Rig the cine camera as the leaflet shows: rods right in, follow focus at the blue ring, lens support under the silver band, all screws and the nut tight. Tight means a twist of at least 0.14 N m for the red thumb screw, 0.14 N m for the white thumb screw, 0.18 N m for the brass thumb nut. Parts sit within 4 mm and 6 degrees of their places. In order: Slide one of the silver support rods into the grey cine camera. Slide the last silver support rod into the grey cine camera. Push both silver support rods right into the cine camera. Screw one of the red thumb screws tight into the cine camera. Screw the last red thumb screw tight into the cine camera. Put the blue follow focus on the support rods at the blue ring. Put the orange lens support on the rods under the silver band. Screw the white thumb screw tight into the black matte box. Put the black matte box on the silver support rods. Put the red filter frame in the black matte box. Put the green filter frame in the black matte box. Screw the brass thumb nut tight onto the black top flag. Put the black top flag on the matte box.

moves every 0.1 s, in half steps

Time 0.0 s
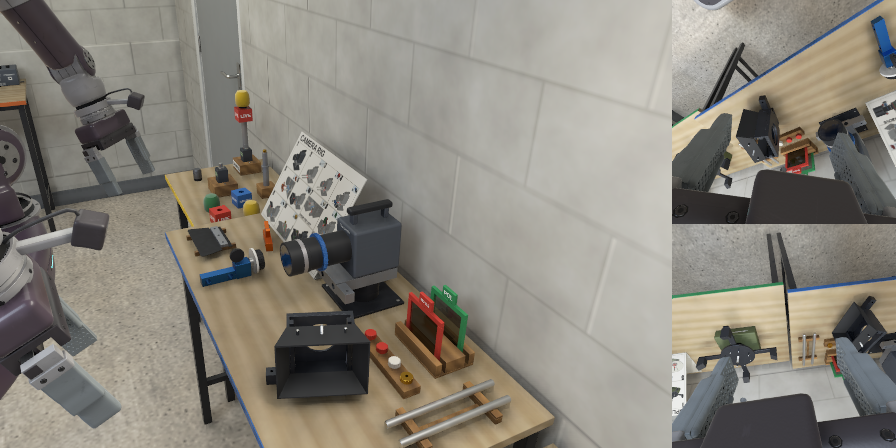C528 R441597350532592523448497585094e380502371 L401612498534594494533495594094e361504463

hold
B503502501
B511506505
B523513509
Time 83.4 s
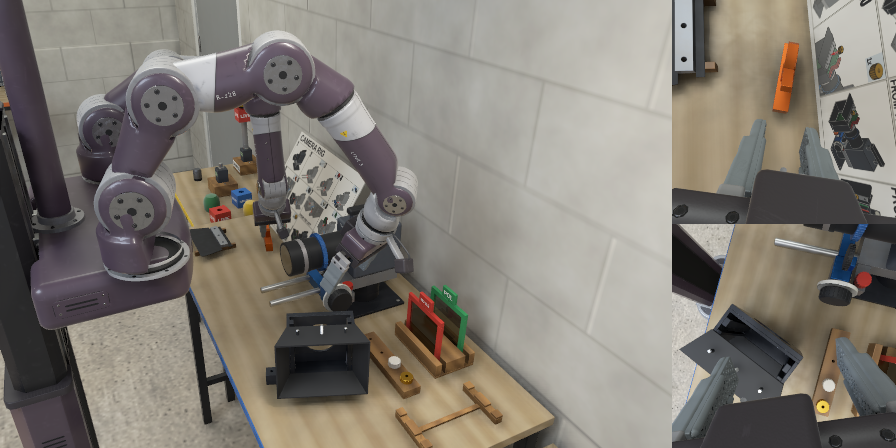C528 R502648472464589529563500577094e478545447 L455690589489584553598500521034e449572553

L489538526
L487546531
L489544529
L492538524
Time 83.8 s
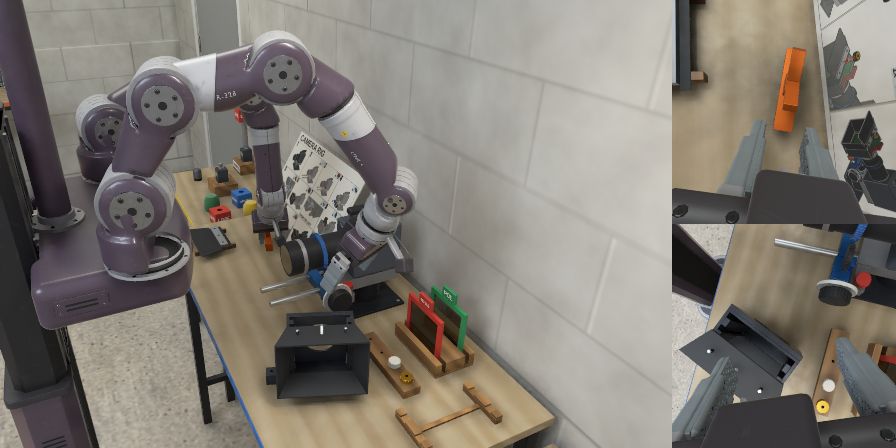C528 R502649472465589529563500577094e478545447 L453699595489584553598500520034e448581559

L495526515
L498514510
hold
hold
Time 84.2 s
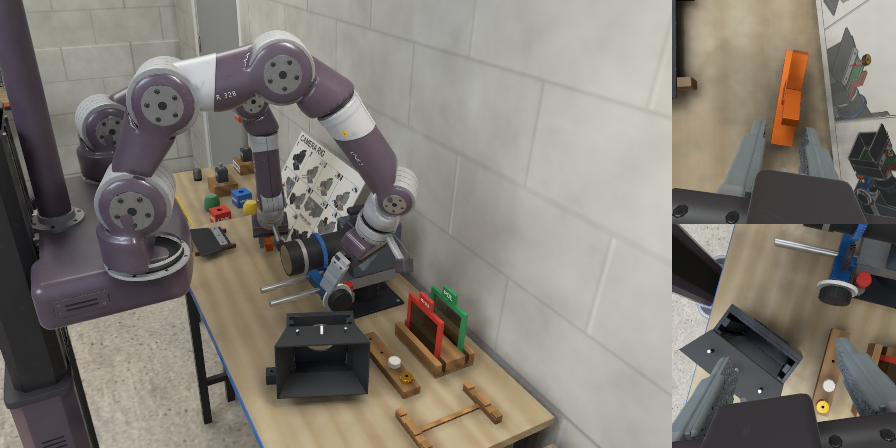C528 R502648472464589529563500577094e478545447 L453703598489584553598500520034e448586561

hold
L497498500500500500474
hold
hold
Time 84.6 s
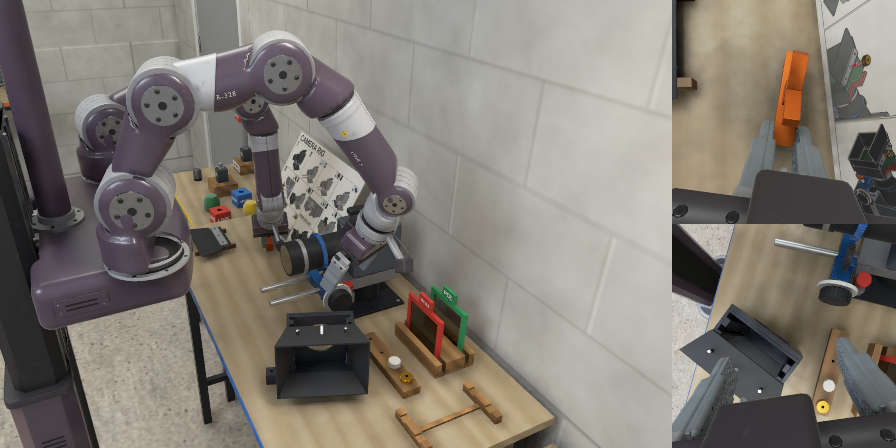C528 R502648472464589529563500577094e478545447 L453703598489584553598500520019e447586561

hold
L499488499
L499470499
L497460494497508503500
L495466486495522507500
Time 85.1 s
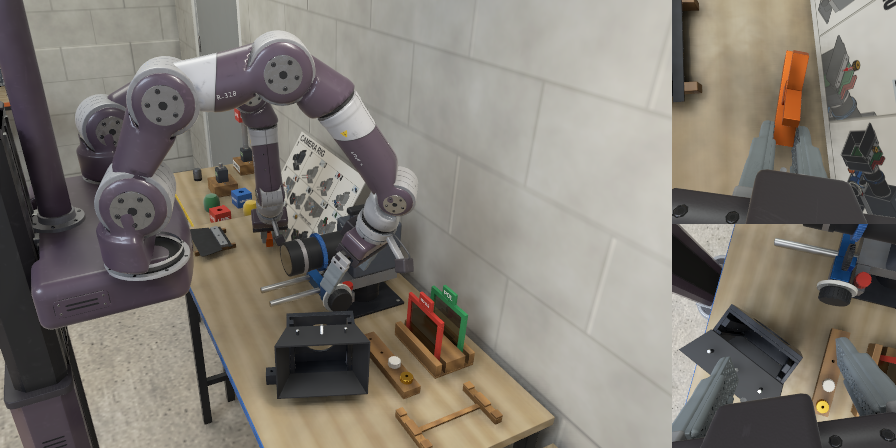C528 R502649472464589529563500577094e478545447 L453698597490585552598501518019e447580561

L493476477494536511500
L491484470494548514500
L492490464492554515500
L491492460491558517500
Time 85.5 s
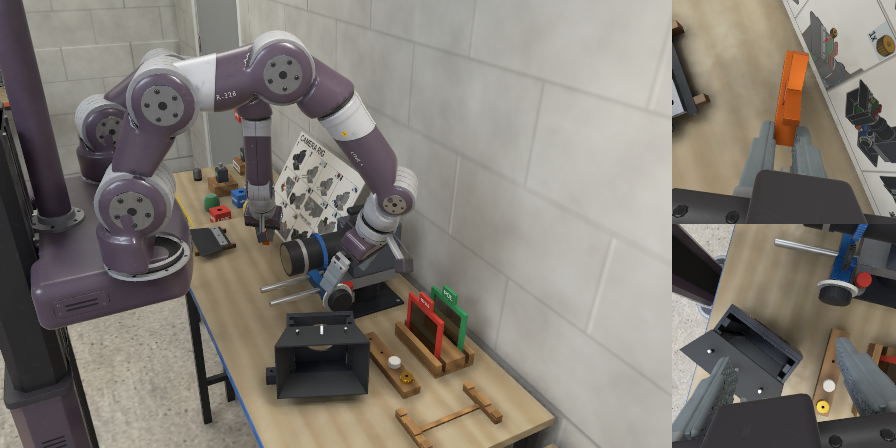C528 R502649472464589529563500577094e478545447 L452694591499587550598511484019e445575559

L489490458489560515500
L488488457488560514500
L488488454488560511500
L488490454488562511500
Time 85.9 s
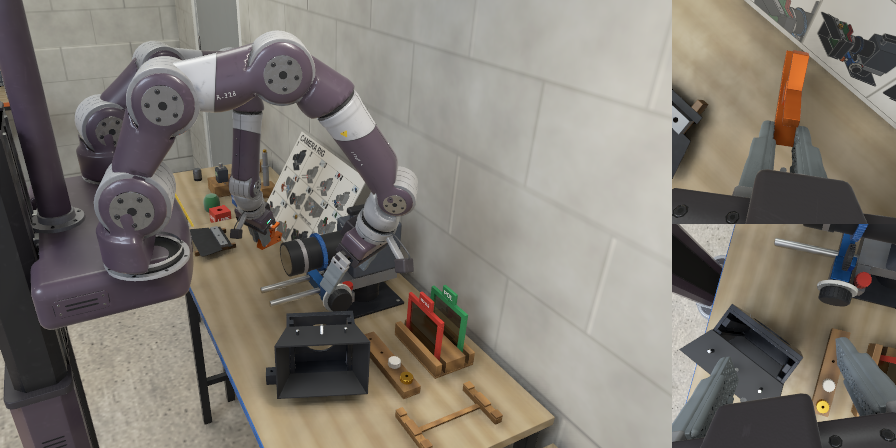C528 R502648472464589529563500577094e478545447 L450692582510591540579517442019e442570558

L489490453488562508500
L488488451486560505500
L488488448484562504500
L487488447484562501500
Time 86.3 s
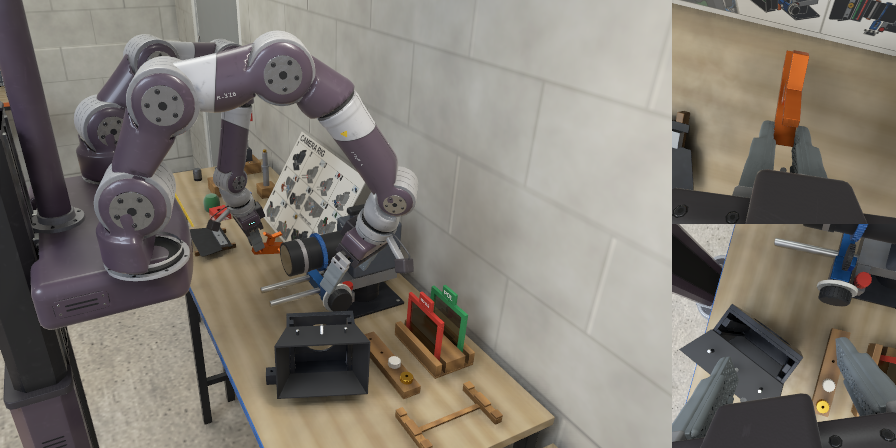C528 R502649472464589529563500577094e478545447 L448690571521595524543513411019e438566560

L487488447485562498500
L485488448483560496500
L485486448483560494500
L488486448486562491500
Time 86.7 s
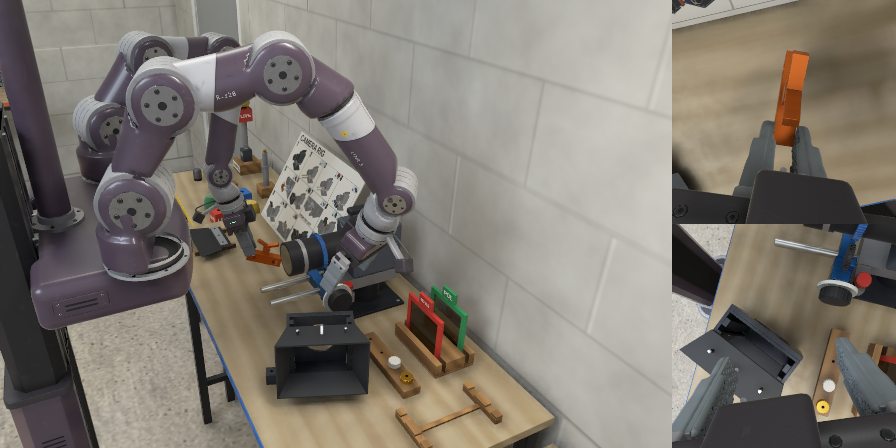C528 R502648472464589529563500577094e478545447 L446688561528596504505503400019e433563564

L488486448486562488500
L487486450486560488500
L485486451488560487500
L487486453488562484500
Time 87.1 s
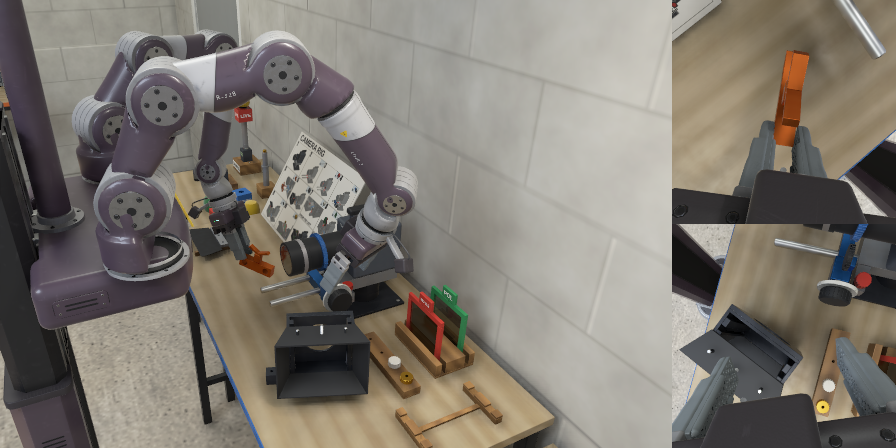C528 R502648472464589529563500577094e478545447 L443685548532592478454494411019e430563568

L485486454489560483500
L485486457492560483500
L486488461494554484500
L489490467494546487500
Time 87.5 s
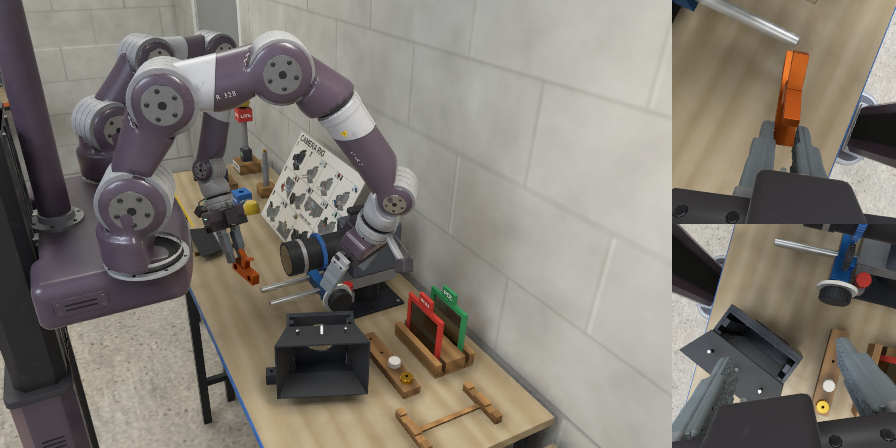C528 R502648472464589529563500577094e478545447 L440682539528587459420497440019e430563571

L491494476495536488500
L492496485496524493500
L495496491499514496500
hold
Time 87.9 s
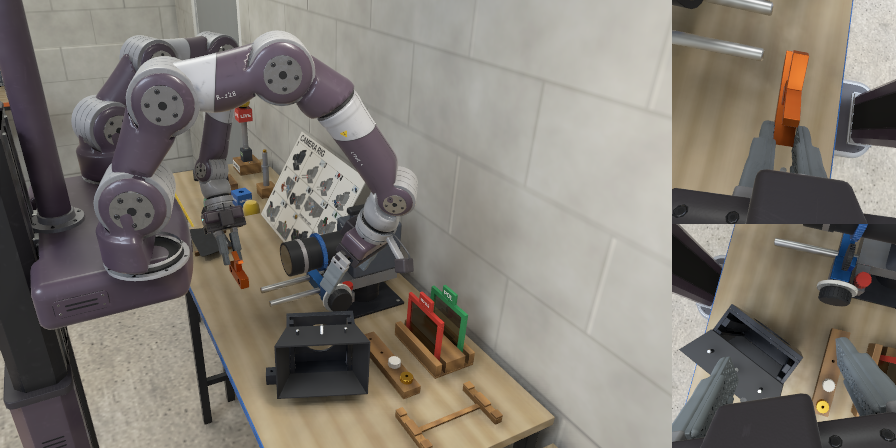C528 R502649472464589529563500577094e478545447 L439681535524584451410501457019e431564571

hold
hold
B500496500
B500483500
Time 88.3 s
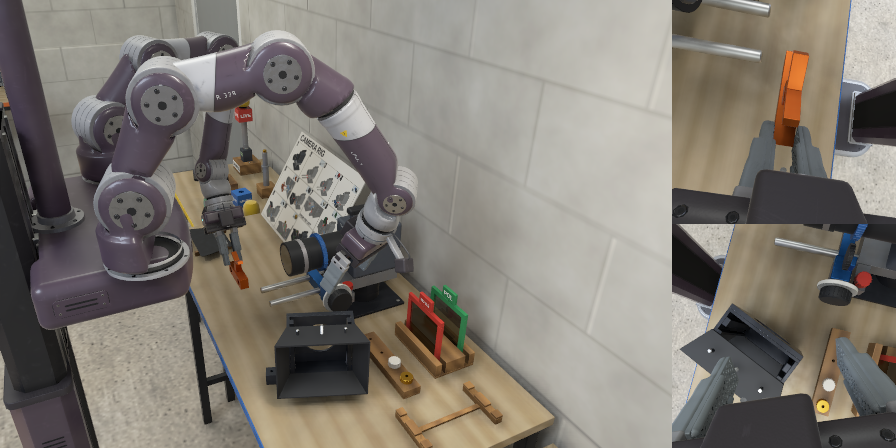C528 R502648472465589529563500577094e478545446 L439681535524584451410501457019e431564570

B500469500
B500461500
B500464500
B500477500
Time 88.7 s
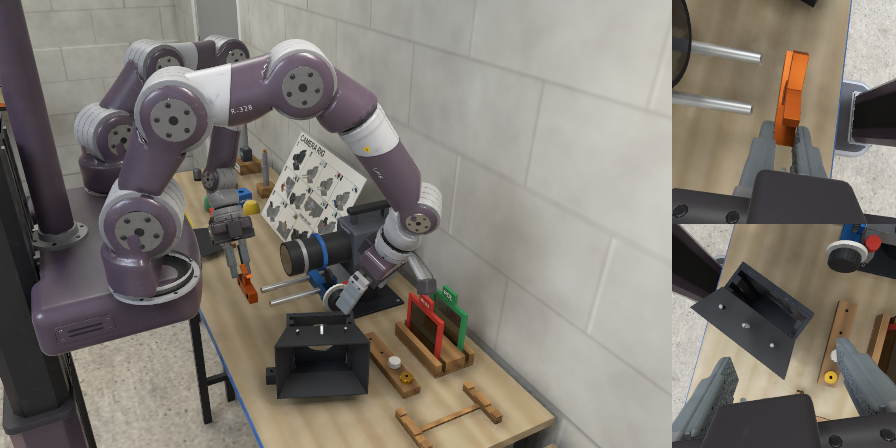C528 R510649456464588530563499577094e485545433 L447681519524585452410501457019e438564557

hold
hold
hold
hold
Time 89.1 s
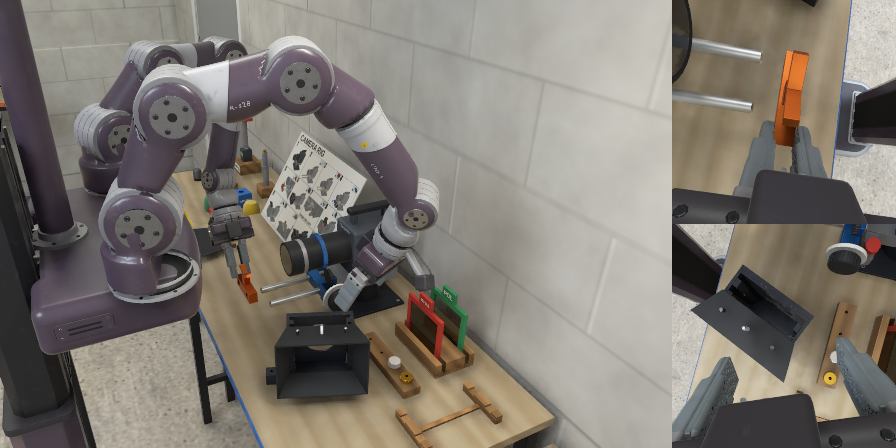C528 R509648459465589529563500577094e485544432 L446682521524584451410501457019e438564556

hold
hold
hold
hold
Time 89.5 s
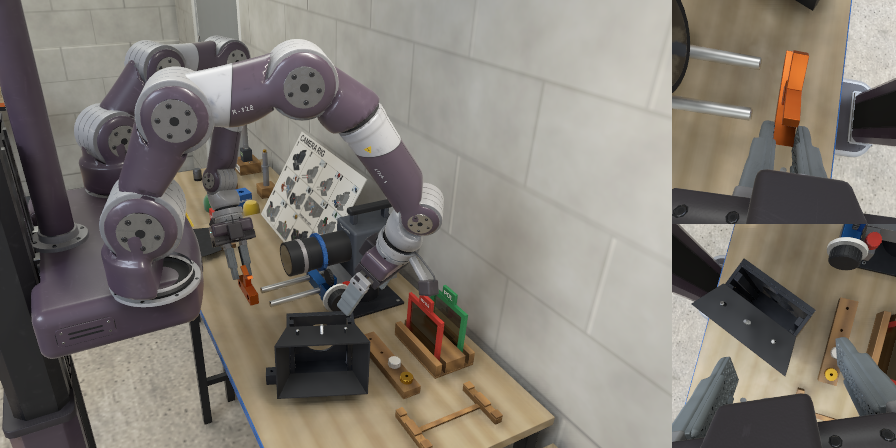C528 R510649456464589530563500577094e486545431 L446681519524584452410501457019e438564556

hold
L503516503
L513532502
L523530498
